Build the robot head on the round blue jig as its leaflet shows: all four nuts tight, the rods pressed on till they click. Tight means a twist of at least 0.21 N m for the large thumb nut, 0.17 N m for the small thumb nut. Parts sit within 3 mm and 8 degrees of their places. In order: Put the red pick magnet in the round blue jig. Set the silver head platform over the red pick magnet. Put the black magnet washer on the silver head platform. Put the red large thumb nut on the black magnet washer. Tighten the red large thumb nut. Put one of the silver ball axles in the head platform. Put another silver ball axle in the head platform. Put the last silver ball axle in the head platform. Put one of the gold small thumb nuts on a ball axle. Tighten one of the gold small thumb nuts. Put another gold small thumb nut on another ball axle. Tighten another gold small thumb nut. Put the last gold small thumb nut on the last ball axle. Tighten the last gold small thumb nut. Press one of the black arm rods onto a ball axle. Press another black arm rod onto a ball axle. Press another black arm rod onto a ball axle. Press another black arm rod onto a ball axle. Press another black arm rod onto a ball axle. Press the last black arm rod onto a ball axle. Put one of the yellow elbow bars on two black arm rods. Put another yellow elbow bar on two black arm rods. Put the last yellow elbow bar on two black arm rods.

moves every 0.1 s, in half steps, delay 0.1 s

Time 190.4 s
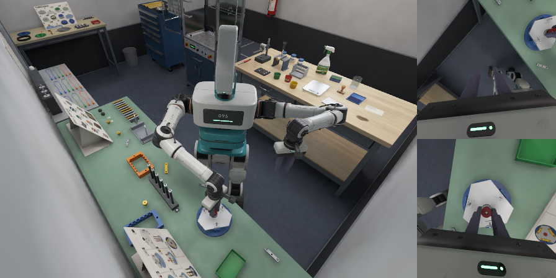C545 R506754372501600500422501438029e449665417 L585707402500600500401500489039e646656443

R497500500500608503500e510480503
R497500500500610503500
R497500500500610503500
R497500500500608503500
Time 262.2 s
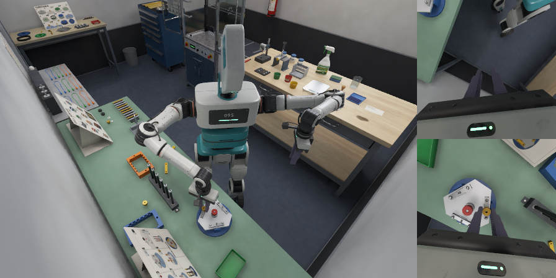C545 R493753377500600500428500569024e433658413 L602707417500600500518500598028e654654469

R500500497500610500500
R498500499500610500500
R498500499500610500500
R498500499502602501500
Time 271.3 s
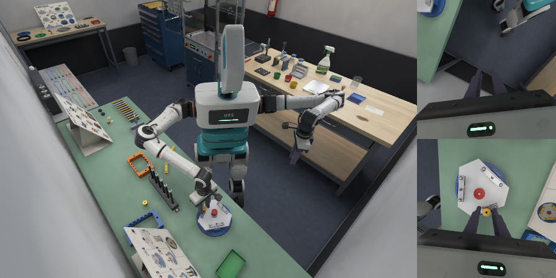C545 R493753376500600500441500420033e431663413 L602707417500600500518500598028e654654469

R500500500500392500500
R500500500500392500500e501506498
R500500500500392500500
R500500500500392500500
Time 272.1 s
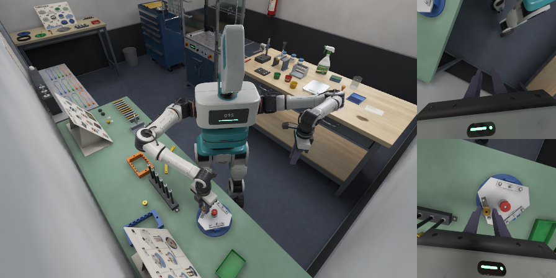C545 R493753376500600500584500446033e430666413 L602707417500600500518500598028e654654469

R500500500500392500500e500502500
R500500500500392500500
R500500500500392500500
R500500500500392500500
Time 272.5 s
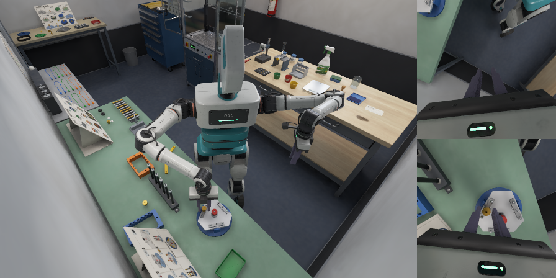C545 R493753376500600500597500525033e430668413 L602707417500600500518500598028e654654469

R500500500500398500467
R500500500500436500500e500498500
R500500500500484500500
R500500500500542500500
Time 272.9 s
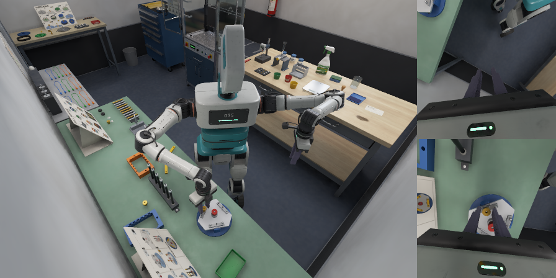C545 R493753376500600500575500566024e430668413 L602707417500600500518500598028e654654469

R500500500500586500500
R500500500500604500500
R500500500500608500500e502488501
R500502500500610500500
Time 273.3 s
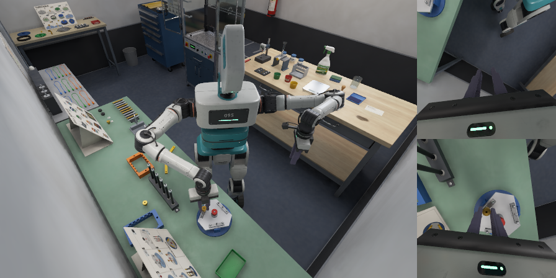C545 R493753376500600500600500500024e430667413 L602707417500600500518500598028e654654469

R500502500500610500500
R500502500500608500500
R500502500500608500500
R500502500500608500500e506488499
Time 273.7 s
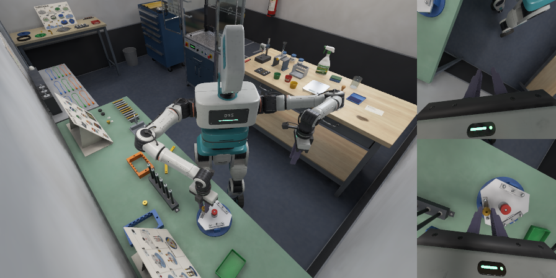C545 R493753376500600500568500427024e430666413 L602707417500600500518500598028e654654469

R500502500500608500500
R500502500500608500500
R500502500500610500500
R501502498500610500500
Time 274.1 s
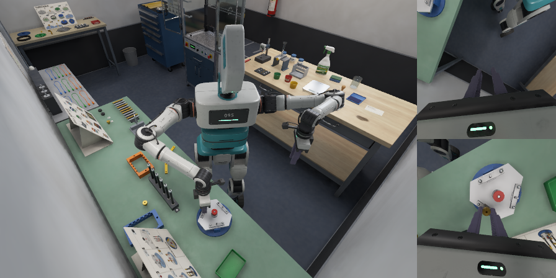C545 R493753376500600500493500400024e431664413 L602707417500600500518500598028e654654469

R501502498500608500500e506490499
R501502498500608500500
R501502498500608500500
R501502498500608500500
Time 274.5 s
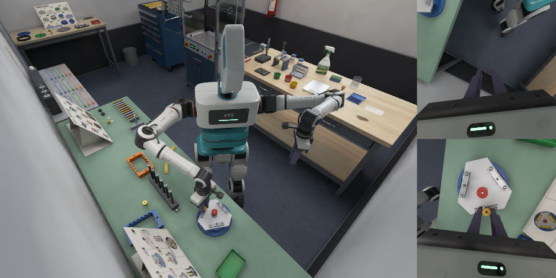C545 R493753376500600500422500437024e432662413 L602707417500600500518500598028e654654469

R501502498500610500500e504488501
R501502498500610500500
R501502498500608500500
R501502498500608500500e503486502
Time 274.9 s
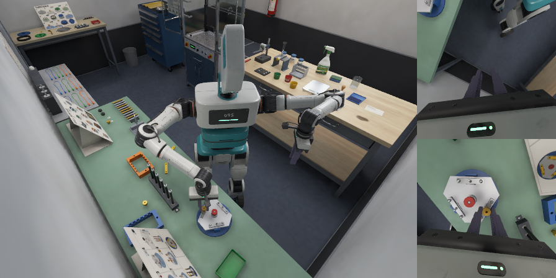C545 R493753376500600500403500525024e433660413 L602707417500600500518500598028e654654469

R501502498500608500500
R501502498500608500500
R500502500500610500500
R500502500500610500500
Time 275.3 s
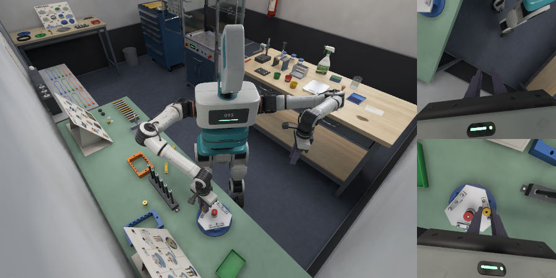C545 R493753376500600500444500583024e434658413 L602707417500600500518500598028e654654469

R500502500500608500500e512480501
R500502500500608500500
R500502500500600500500
R500502500500564500500
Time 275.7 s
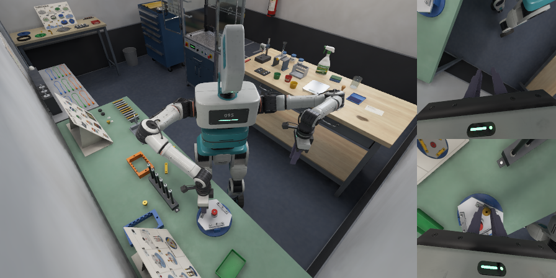C545 R493753376500600500525500597024e436654413 L602707417500600500518500598028e654654469

hold
hold
hold
R500502500500498500514
R500502500500490500510
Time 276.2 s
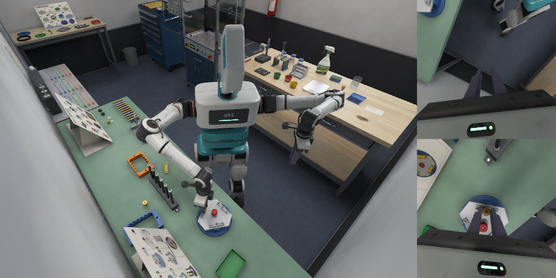C545 R493753376500600500529500596024e436653413 L602707417500600500518500598028e654654469

R500502500500454500500
R500502500500418500500
R498500499500400500500
R500498500500396500500
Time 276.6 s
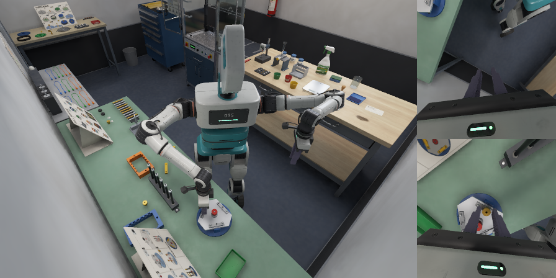C545 R493753376500600500478500597034e434656413 L602707417500600500518500598028e654654469

R501500498500396500500
R500500500500398500500
R500500500500398500500e494506501
R500500500500396500500
